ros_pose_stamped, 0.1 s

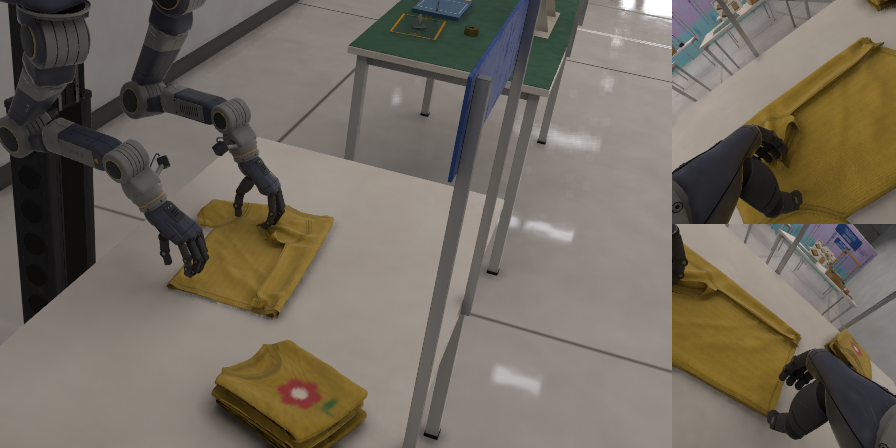R 340 -176 54, 1 -1 -100, 99 11 1, 44, tips 15 17 124, 21 76 125, 4 77 126, -12 77 121, -28 79 109. L 355 102 31, -13 -12 -98, -99 -9 14, 56, tips 15 -12 124, 21 -82 126, 4 -83 125, -13 -83 122, -28 -85 109. Base. Camera 1128 -1479 1051, -29 81 -50, 91 40 11
right_pose: {position: {x: 0.3397, y: -0.1757, z: 0.0543}, orientation: {x: 0.669, y: 0.743, z: 0.001, w: 0.007}}
right_gripper: {position: 0.0444}
right_thumb: {thumb_x: 0.0153, thumb_y: 0.0170, thumb_z: 0.1243}
right_index: {index_x: 0.0212, index_y: 0.0762, index_z: 0.1254}
right_middle: {middle_x: 0.0041, middle_y: 0.0766, middle_z: 0.1256}
right_ring: {ring_x: -0.0121, ring_y: 0.0768, ring_z: 0.1212}
right_little: {little_x: -0.0279, little_y: 0.0786, little_z: 0.1092}
left_pose: {position: {x: 0.3554, y: 0.1024, z: 0.0315}, orientation: {x: 0.737, y: -0.670, z: -0.009, w: 0.088}}
left_gripper: {position: 0.0558}
left_thumb: {thumb_x: 0.0151, thumb_y: -0.0115, thumb_z: 0.1243}
left_index: {index_x: 0.0211, index_y: -0.0821, index_z: 0.1256}
left_middle: {middle_x: 0.0037, middle_y: -0.0825, middle_z: 0.1250}
left_ring: {ring_x: -0.0126, ring_y: -0.0829, ring_z: 0.1219}
left_little: {little_x: -0.0278, little_y: -0.0849, little_z: 0.1095}
base: {forward: 0.0000, left: 0.0000, turn_left: 0.000}

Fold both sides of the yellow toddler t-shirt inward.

right_pose: {position: {x: 0.3396, y: -0.1757, z: 0.0544}, orientation: {x: 0.669, y: 0.743, z: 0.001, w: 0.007}}
right_gripper: {position: 0.0446}
right_thumb: {thumb_x: 0.0153, thumb_y: 0.0171, thumb_z: 0.1243}
right_index: {index_x: 0.0211, index_y: 0.0765, index_z: 0.1255}
right_middle: {middle_x: 0.0041, middle_y: 0.0768, middle_z: 0.1257}
right_little: {little_x: -0.0279, little_y: 0.0787, little_z: 0.1092}
left_pose: {position: {x: 0.3439, y: 0.1003, z: 0.0311}, orientation: {x: 0.737, y: -0.670, z: -0.010, w: 0.088}}
left_gripper: {position: 0.0559}
left_thumb: {thumb_x: 0.0152, thumb_y: -0.0113, thumb_z: 0.1243}
left_index: {index_x: 0.0211, index_y: -0.0817, index_z: 0.1256}
left_middle: {middle_x: 0.0037, middle_y: -0.0827, middle_z: 0.1250}
left_ring: {ring_x: -0.0126, ring_y: -0.0831, ring_z: 0.1219}
left_little: {little_x: -0.0277, little_y: -0.0849, little_z: 0.1095}
base: {forward: 0.0001, left: 0.0000, turn_left: 0.000}
